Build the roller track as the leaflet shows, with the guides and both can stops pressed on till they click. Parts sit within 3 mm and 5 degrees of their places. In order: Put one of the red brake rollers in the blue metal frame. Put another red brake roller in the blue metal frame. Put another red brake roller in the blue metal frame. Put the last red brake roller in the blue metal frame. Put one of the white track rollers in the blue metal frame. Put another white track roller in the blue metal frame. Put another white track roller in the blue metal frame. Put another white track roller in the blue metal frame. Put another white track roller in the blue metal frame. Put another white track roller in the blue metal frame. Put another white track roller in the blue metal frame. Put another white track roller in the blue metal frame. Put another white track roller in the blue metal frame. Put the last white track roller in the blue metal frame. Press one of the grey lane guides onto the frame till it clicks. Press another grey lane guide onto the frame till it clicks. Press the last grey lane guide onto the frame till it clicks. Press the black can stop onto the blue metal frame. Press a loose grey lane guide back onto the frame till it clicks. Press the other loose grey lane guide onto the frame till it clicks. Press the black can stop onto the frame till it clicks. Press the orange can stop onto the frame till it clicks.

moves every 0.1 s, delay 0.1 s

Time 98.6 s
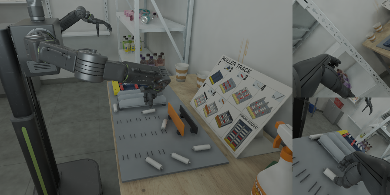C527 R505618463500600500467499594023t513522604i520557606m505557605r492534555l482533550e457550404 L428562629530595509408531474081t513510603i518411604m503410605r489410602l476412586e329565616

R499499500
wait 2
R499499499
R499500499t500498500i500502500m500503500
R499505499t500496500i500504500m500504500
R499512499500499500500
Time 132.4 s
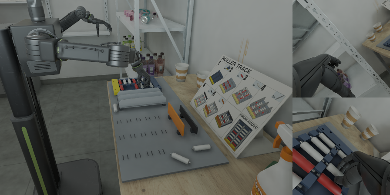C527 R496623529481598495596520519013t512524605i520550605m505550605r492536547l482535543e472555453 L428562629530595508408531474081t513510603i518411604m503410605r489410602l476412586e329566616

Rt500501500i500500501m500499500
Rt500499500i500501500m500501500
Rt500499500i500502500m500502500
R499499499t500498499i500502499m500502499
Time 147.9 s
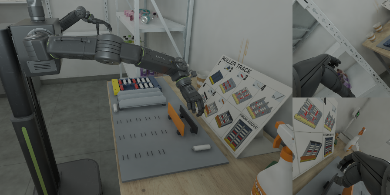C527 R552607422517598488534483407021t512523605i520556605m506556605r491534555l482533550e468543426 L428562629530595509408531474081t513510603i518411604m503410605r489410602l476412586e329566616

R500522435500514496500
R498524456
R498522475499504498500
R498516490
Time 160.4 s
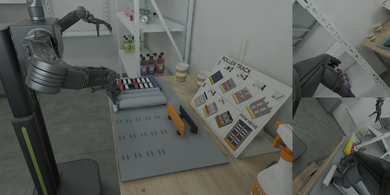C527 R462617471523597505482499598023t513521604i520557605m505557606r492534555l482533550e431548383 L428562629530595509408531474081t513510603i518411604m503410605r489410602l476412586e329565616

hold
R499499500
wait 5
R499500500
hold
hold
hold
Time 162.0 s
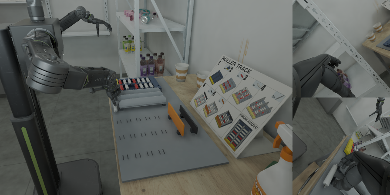C527 R462618471523597505482499598045t513511604i520568605m505568605r492534555l482533550e432548383 L428562629530595509408531474081t513510603i518411604m503410605r489410602l476412586e329565616

R499505499t500484499i500515499m500516500
R499505499m500510500
R499505499
R499504499
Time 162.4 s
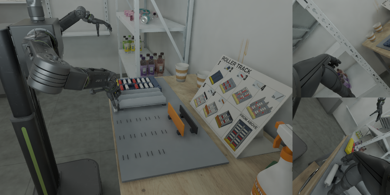C527 R463620471523597505482499598081t513491604i520589604m505588605r492534555l482533550e432548383 L428562629530595509408531474081t513510603i518411604m503410605r489410602l476412586e329565616

R499505500
R499510500
R499515500
R499515499
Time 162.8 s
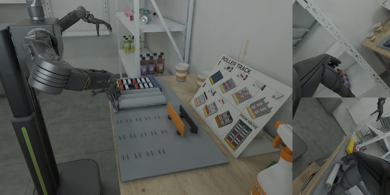C527 R463622471523597505482499598081t513490603i520589604m505589605r492534555l482533550e434549384 L428562629530595509408531474081t513510603i518411604m503410605r489410602l476412586e329565616

R499512499
hold
hold
hold
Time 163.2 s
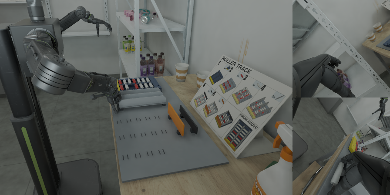C527 R463626471523597505482499598081t513490603i520589604m505589605r492534555l482533550e435549385 L428562629530595509408531474081t513510603i518411604m503410605r489410602l476412586e329565616

hold
R499500499t500502501i500497501m500498500
Rt500504501i500495501m500495500
R499501499t500504501
Rt500505501i500495500m500495500
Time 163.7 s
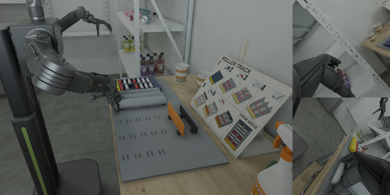C527 R463626470523597505482499598081t513492604i520585605m505586605r492534555l482533550e435549385 L428562629530595509408531474081t513510603i518411604m503410605r489410602l476412586e329565616

Ri500495500m500495500
Rt500499500i500495500m500495500
Rt500497500i500494500m500501500
Ri500494500
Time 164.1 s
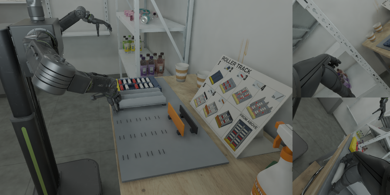C527 R462626471523597505482499598076t513493604i520581605m505582605r492534555l482533550e435549385 L428562629530595509408531474081t513510603i518411604m503410605r489410602l476412586e329565616

Ri500494500
Ri500493501
Ri500493501
R500500499
R500500499i500495500
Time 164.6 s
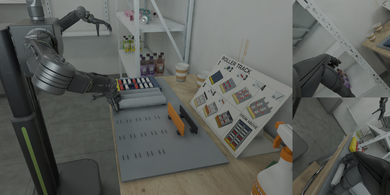C527 R462626471523597505482499598076t513491604i520576605m505584605r492534555l482533550e435549385 L428562629530595509408531474081t513510603i518411604m503410605r489410602l476412586e329565616

hold
Ri500496500
Ri500495500
R499495499
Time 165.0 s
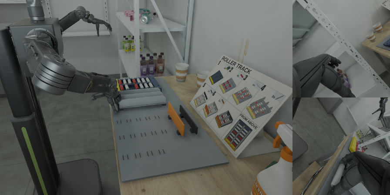C527 R463626471523597505482499598075t513491604i520574605m505584605r492534555l482533550e435549385 L428562629530595509408531474081t513510603i518411604m503410605r489410602l476412586e329565616

R499486499i500495500
R500472496500502500500t500508502i500499500m500498500
R503458490500505501500t500510502r500500498l500500499
R510451477500513504500m500497500l500500498
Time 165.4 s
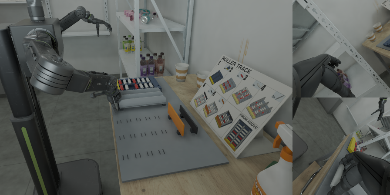C527 R463623470523597505482499598074t512491604i520572605m505584605r492534555l482533550e433549384 L428562629530595509408531474081t513510603i518411604m503410605r489410602l476412586e329565616

R518452460500523508500t501505501i500496500r500500497
R525462445501531511500l500500498
R530477436502536512500i499495500r500500498
R531495431503537512500
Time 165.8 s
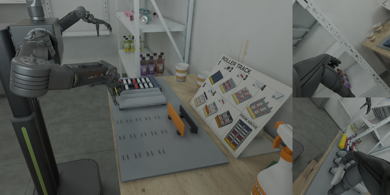C527 R468607457516599500508498600071t513494604i520574605m505582605r492534552l482533547e416549377 L428562629530595508408531474081t513510603i518411604m503410605r489410602l476412586e329565616

R532513430504537512500
R529528437504532510500
R522540450503524507500
R514543466501515504500
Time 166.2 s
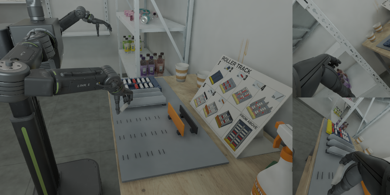C527 R477609439504600501541497591071t513494604i520574605m505582605r492534551l482533547e409550375 L428562629530595509408531474081t513510603i518411604m503410605r489410602l476412586e329565616

R507538481
R503529491
R501520496
R500514498
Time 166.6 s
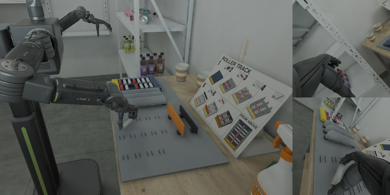C527 R480623430500600502553498585071t513494604i520574605m505582605r492534551l482533547e411549376 L428562629530595509408531474081t513510603i518411604m503410605r489410602l476412586e329565616

R499510499
R499506499
R499503500
Rt499504501m501499500
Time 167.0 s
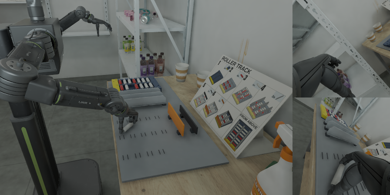C527 R481626430501600502553498585071t513494604i520574605m505582605r492534551l482533547e413549376 L428562629530595509408531474081t513510603i518411604m503410605r489410602l476412586e329565616

hold
hold
hold
Rt500504501i500497500
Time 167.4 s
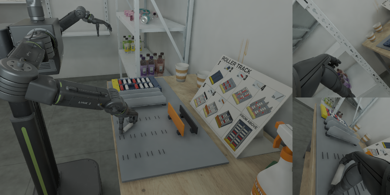C527 R480626430501600502553498585072t512493604i520574605m505582605r492534551l482533547e413549376 L428562629530595509408531474081t513510603i518411604m503410605r489410602l476412586e329565616

Rt500501500i500499500
Rt500499500i500501500m500501500
Rt500499500i500501500m500502500
Rt500498500i500502500m500503500
Rt500498499i500503500m500503500
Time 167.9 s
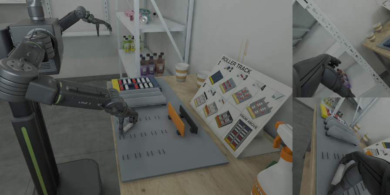C527 R480626430501600502553498585075t512492604i520575605m506583605r492534551l482533547e413549376 L428562629530595509408531474081t513510603i518411604m503410605r489410602l476412586e329565616

Rt500497499i500503500
Rt500499500i500507500r500500502l500500501
Rt500502501i500508500
Rl501499502
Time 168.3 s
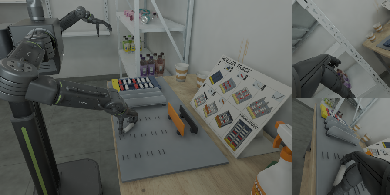C527 R480626430501600502553498585081t512489603i520580605m506586605r492534552l482533547e413549376 L428562629530595509408531474081t513510603i518411604m503410605r489410602l476412586e329565616

Rr500500502
hold
Rt500501500l500500501
hold
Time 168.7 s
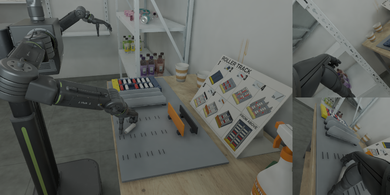C527 R480626430501600502553498585081t512492604i520586605m506586605r492534555l483532549e413549376 L428562629530595509408531474081t513510603i518411604m503410605r489410602l476412586e329565616

Rr500500501
hold
hold
Rt500497499i499512495m498504500
Ri499515494
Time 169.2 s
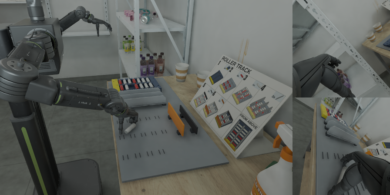C527 R480626430501600502553498585081t512493604i520586605m505586605r492534556l482532550e413549376 L428562629530595509408531474081t513510603i518411604m503410605r489410602l476412586e329565616

hold
Ri500505497
Rt500499500
hold
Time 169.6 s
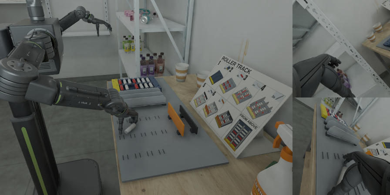C527 R480626430501600502553498585081t512490603i519599600m504590605r492534556l482532550e413549376 L428562629530595509408531474081t513510603i518411604m503410605r489410602l476412586e329565616

hold
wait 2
R499497500
R499493500
R499488500
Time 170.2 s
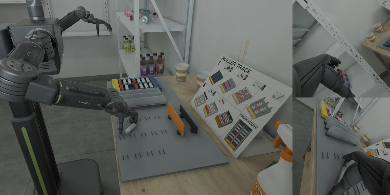C527 R480626430501600502553498585081t512489603i519598600m504590605r492534556l482532550e413549376 L428562629530595509408531474081t513510603i518411604m503410605r489410602l476412586e329565616

R499485500
R499483499
R499483499
R500487500
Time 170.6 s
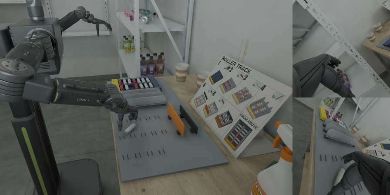C527 R480621430501600502553498585081t512489603i519598600m504590605r492534556l482532550e410549375 L428562629530595509408531474081t513510603i518411604m503410605r489410602l476412586e329565616

hold
hold
hold
R499499499
hold
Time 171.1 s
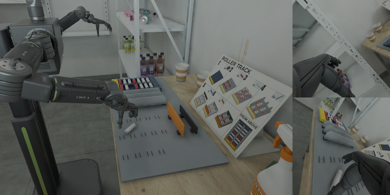C527 R481619430501600502553498585081t512489603i519598600m504590605r492534556l482532550e410549375 L428562629530595509408531474081t513510603i518411604m503410605r489410602l476412586e329565616

hold
hold
R499492500500509500500t500505501i501486505m502494500
R499485500500518500500t500511501i501481505m502489500e485503498
R499483500500529500500t500512501i500484503m501488500e481502497
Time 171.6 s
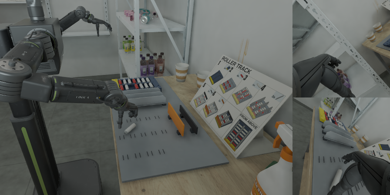C527 R481618430501600502555498584081t512491604i519593602m504588605r492534556l482532550e409549375 L428562629530595509408531474081t513510603i518411604m503410605r489410602l476412586e329565616

R499485500500536500500t500512500i500490499m500488500e483502498
R499489500500541500500t500512500i500491499m500488500e487503499
R499492501500543500500t500512500i500489500m500488500e493505500
R500494500500544499500t500511500i500487500m500489500
